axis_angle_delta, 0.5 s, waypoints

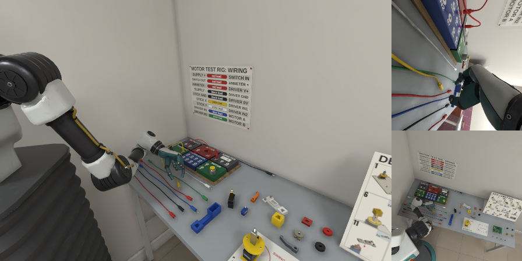R 245 -468 55, -75 -11 -66, 14 -99 0, 18, tips 15 24 124, 15 69 126, 6 44 74, -10 40 66, -21 39 60. Base. Camera -459 -511 580, 91 -7 -41, -11 -99 -7

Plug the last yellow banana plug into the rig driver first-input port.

position: 0.0 0.0 -4.1; rotation: 0.32 -0.41 0.85 0.1; gripper: 0.5; thumb: 0.0 0.9 0.0; index: 0.1 -1.3 0.0; middle: 0.0 0.0 0.0; ring: 0.0 0.0 0.0; little: -0.1 0.0 -0.1
